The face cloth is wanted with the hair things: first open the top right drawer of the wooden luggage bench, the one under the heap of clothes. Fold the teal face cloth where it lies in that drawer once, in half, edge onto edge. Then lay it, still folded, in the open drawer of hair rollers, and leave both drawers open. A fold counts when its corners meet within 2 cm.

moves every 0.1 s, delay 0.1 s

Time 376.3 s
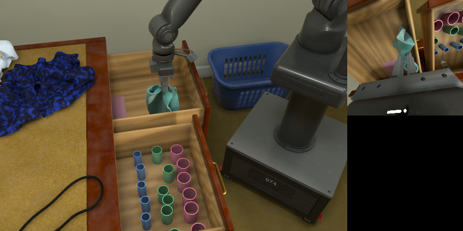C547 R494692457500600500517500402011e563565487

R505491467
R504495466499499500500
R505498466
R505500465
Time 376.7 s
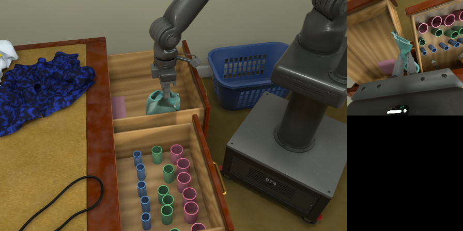C547 R496687443500600500518500402011e565565481

R505501465
R505501466
R505500471
R504500476
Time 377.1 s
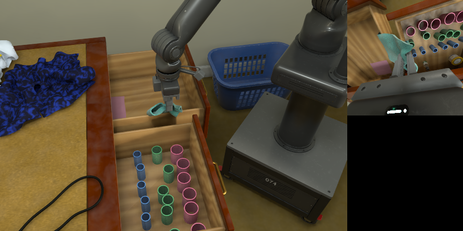C547 R498688430500600500518500402011e565568473

R502501487
R500500496
R500499500
hold
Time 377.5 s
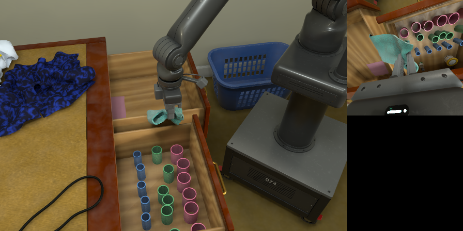C547 R500688422500600500518500402011e566570470

hold
hold
hold
hold
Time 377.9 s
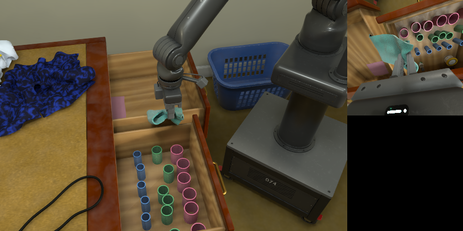C547 R500688422500600500518500402011e566569470

hold
hold
hold
hold
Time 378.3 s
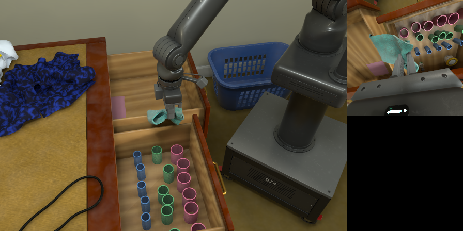C547 R500688422500600500518500402011e566569470

hold
hold
hold
hold
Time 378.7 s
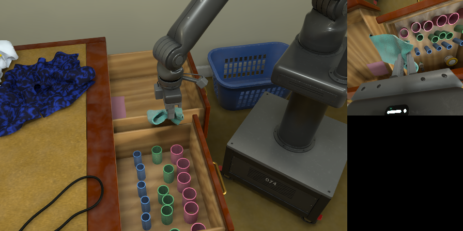C547 R500688422500600500518500402011e566569470

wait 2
R502503491
R504507481
R505509475
R504509475
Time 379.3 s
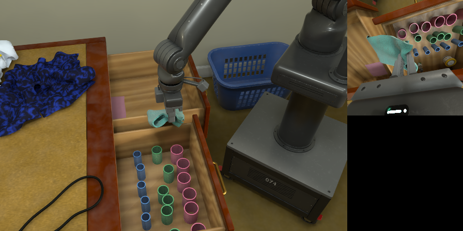C547 R501689418501600500518500402011e566571468

R505509473
R505509473
R505510473
R505510475
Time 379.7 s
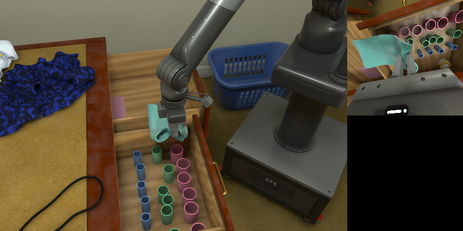C547 R503693407501600500518500402011e565577461

R505509476
R504507480
R502503488
hold
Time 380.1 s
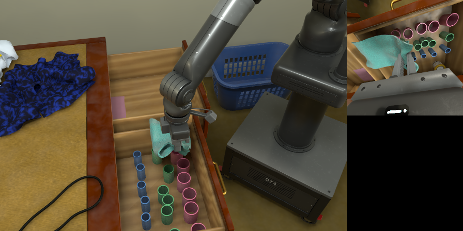C547 R505697398500600500518500402011e566582455

hold
hold
hold
hold
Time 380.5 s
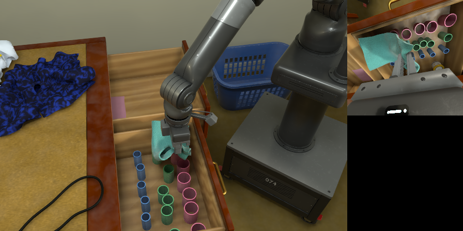C547 R505697396500600500518500402011e566583454

hold
hold
hold
hold
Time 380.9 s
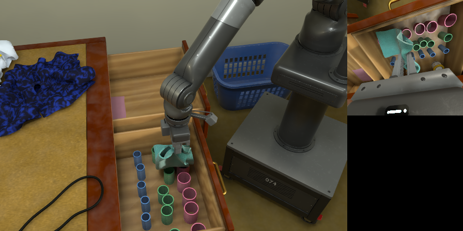C547 R505697396500600500518500402011e566583454

hold
hold
R500500500
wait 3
R501506495
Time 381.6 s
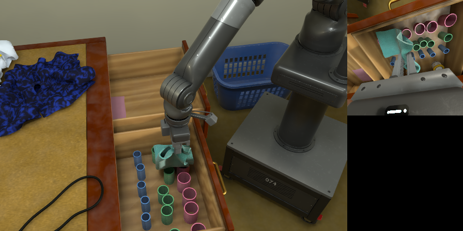C547 R505697396500600500518500402011e566583454

R502512489
R503516486
R503516485500500501500
R503517486
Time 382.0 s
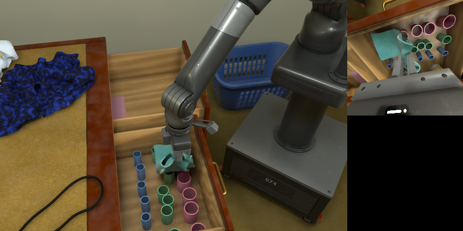C547 R506703392501600500518500402011e565587451

R502516485
R502516486
R502515486
R502514488
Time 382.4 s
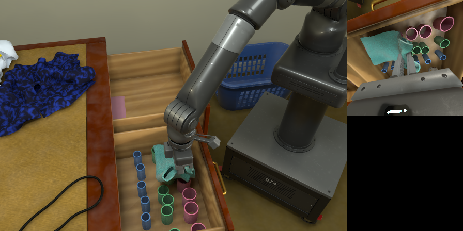C547 R507710386500600500518500402011e565594446

R503513489
R502512489
R502512490
R501511490
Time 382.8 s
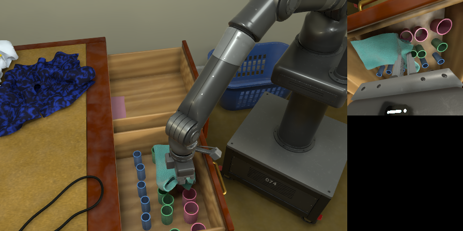C547 R508716381500600500518500402011e565600443

R501511491
R501506495
hold
hold
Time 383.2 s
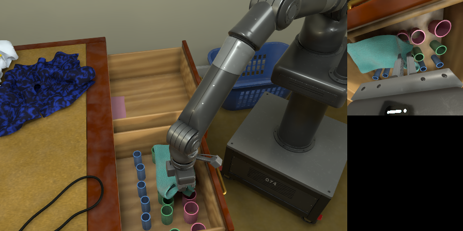C547 R509719378500600500518500402011e565605441

hold
R500500499
hold
R500501499
R500504496
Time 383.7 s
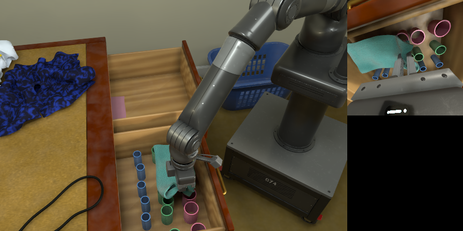C547 R509719378500600500518500402011e565605440

R500507493
R499509493
R498510494
R499509495
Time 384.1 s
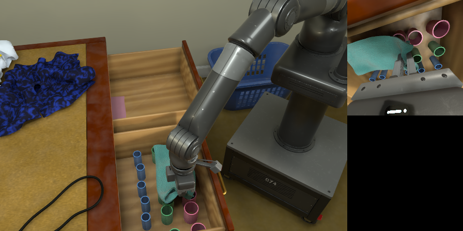C547 R508722375500600500518500402011e565609439

R499508496
R498508497
R497509497
R498509497
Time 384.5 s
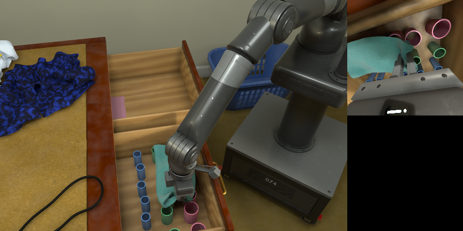C547 R508726373500600500518500402011e564614438

R498507497
hold
hold
hold
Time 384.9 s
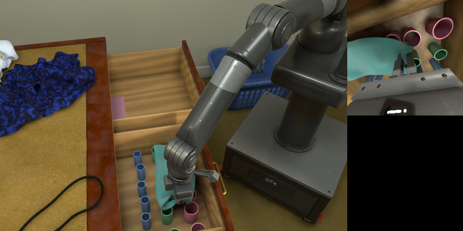C547 R507729372500600500518500402011e564618437

hold
R500500500500500500529
hold
hold
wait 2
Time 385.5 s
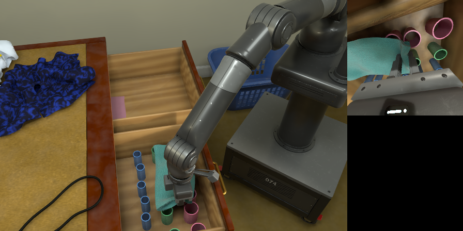C547 R507729372500600500518500402020e564618437

hold
R500499500
R501495500
R501491499
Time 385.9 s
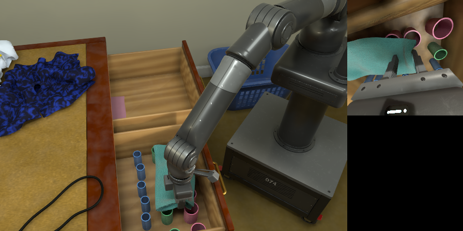C547 R507729372500600500518500402040e564618437

R501488499
R501487499
R500482499
R501480500
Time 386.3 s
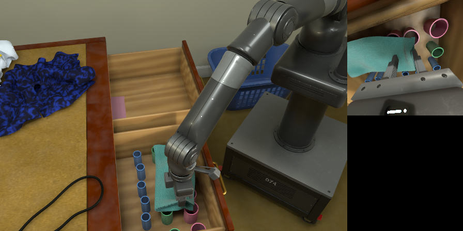C547 R507724372500600500518500402040e565614437

R501481500
R500484500
R500492500
R500497500
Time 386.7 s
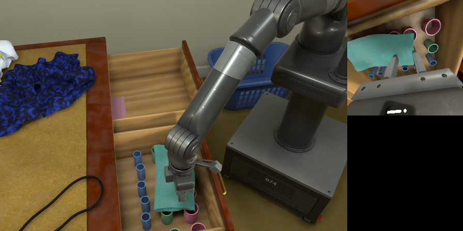C547 R507717372500600500518500402040e565608438

hold
hold
R499489503
R499477507
R497465513500499500500
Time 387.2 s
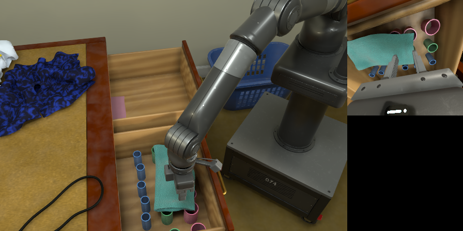C547 R507714372500600500518500402040e566607439

R496461519
R493466529
R493476539
R491487546
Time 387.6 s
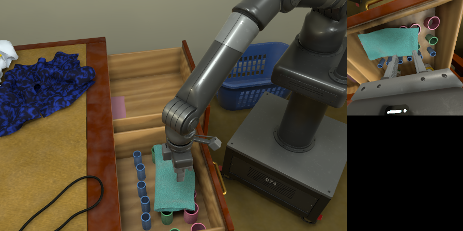C547 R506700380500600500519500402040e566593445

R491494548
R490499549
R490500549
R490501549
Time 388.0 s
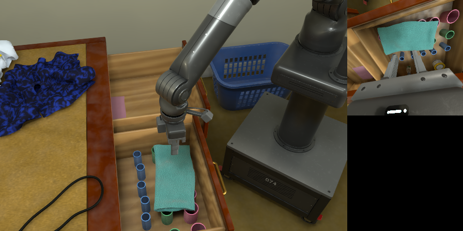C547 R501696400500600500519500402040e564582457

R490501549
R491501549
R491501549
R490501549
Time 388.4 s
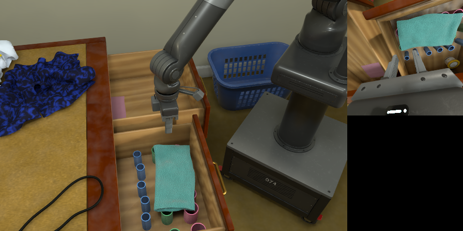C547 R497697421500600500519500402040e562576468

R490501548
R491501548
R491501546
R492500537
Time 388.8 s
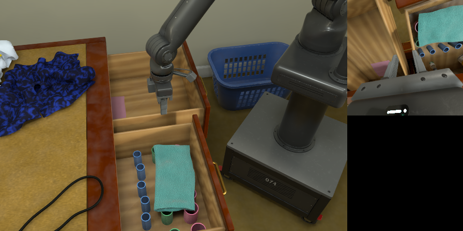C547 R493697442500600500519500402040e559572479

R495500525
R498500513
hold
hold
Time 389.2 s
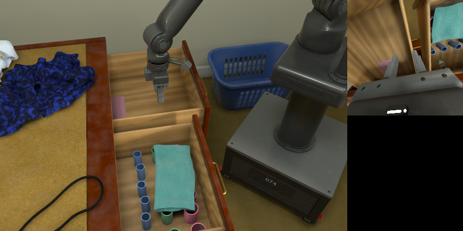C547 R490697454500600500519500402040e558571486

hold
hold
R506502501501500494500
R513505501502500489500
R517506502503501486500
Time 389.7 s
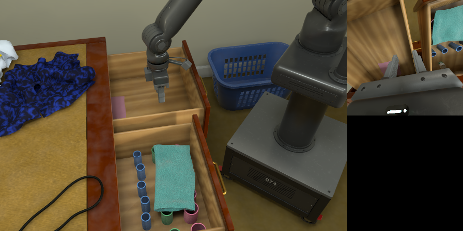C547 R491698454503600500519500402040e557572486

R519506502503501485500
R520507502503500484500
R520507502503500484500
R517506502503500485500
